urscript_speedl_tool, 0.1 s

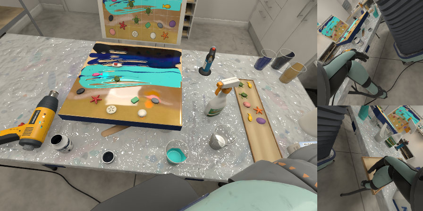R 464 589 10, 0 100 0, -53 0 85, 16, tips 13 20 105, 12 60 105, 5 37 62. L -563 509 -91, 6 100 -5, -66 0 -75, 81, tips 13 16 100, 18 -95 101, 3 -95 102. Base. Head -25 50. Camera 610, 4 83 56, 100 -5 0

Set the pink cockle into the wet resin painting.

speedl(in_tool([0.029, -0.042, -0.001, -0.03, -0.02, -0.04]), a=5) # right
rq_move(210) # right
set_thumb([0.000, 0.000, 0.000]) # right
set_index([0.000, 0.000, 0.000]) # right
set_middle([0.000, 0.000, 0.000]) # right
speedl(in_tool([0.000, 0.000, 0.000, 0.00, 0.00, 0.00]), a=5) # left
rq_move(0) # left
set_thumb([0.000, 0.000, 0.000]) # left
set_index([0.000, 0.000, 0.000]) # left
set_middle([0.000, 0.000, 0.000]) # left
set_base([0.000, 0.000, 0.00])
set_head([0.00, 0.00])
